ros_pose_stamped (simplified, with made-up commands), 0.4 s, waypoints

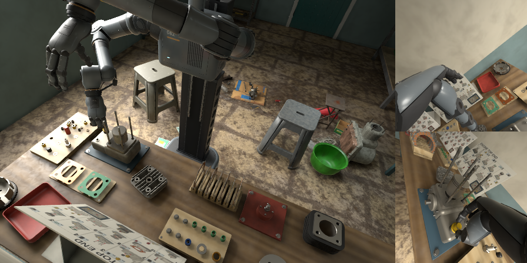R 444 -216 75, 0 -1 -100, 77 64 -1, 6, tips 14 31 123, 25 63 125, 6 45 63, -14 43 56. L 579 -112 455, 0 0 -100, -100 0 0, 96, tips 17 13 122, 29 -106 123, 6 -107 125, -18 -107 121. Base. Camera 946 400 832, -65 -24 -72, -43 90 9
right_pose: {position: {x: 0.4444, y: -0.2160, z: 0.0752}, orientation: {x: -0.424, y: -0.905, z: 0.003, w: 0.000}}
right_gripper: {position: 0.0062}
right_thumb: {thumb_x: 0.0138, thumb_y: 0.0315, thumb_z: 0.1228}
right_index: {index_x: 0.0250, index_y: 0.0631, index_z: 0.1250}
right_middle: {middle_x: 0.0056, middle_y: 0.0452, middle_z: 0.0634}
right_ring: {ring_x: -0.0136, ring_y: 0.0434, ring_z: 0.0560}
left_pose: {position: {x: 0.5794, y: -0.1124, z: 0.4552}, orientation: {x: 0.707, y: -0.707, z: 0.000, w: 0.000}}
left_gripper: {position: 0.0960}
left_thumb: {thumb_x: 0.0168, thumb_y: 0.0126, thumb_z: 0.1220}
left_index: {index_x: 0.0291, index_y: -0.1060, index_z: 0.1235}
left_middle: {middle_x: 0.0056, middle_y: -0.1069, middle_z: 0.1246}
left_ring: {ring_x: -0.0180, ring_y: -0.1070, ring_z: 0.1210}
base: {forward: 0.0000, left: 0.0000, turn_left: 0.000}

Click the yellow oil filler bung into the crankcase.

right_pose: {position: {x: 0.4445, y: -0.2164, z: 0.0758}, orientation: {x: -0.419, y: -0.908, z: 0.001, w: -0.001}}
right_gripper: {position: 0.0138}
right_thumb: {thumb_x: 0.0157, thumb_y: 0.0262, thumb_z: 0.1238}
right_index: {index_x: 0.0252, index_y: 0.0676, index_z: 0.1251}
right_middle: {middle_x: 0.0056, middle_y: 0.0443, middle_z: 0.0715}
right_ring: {ring_x: -0.0135, ring_y: 0.0403, ring_z: 0.0650}
left_pose: {position: {x: 0.5803, y: -0.1118, z: 0.4547}, orientation: {x: 0.707, y: -0.707, z: 0.000, w: 0.000}}
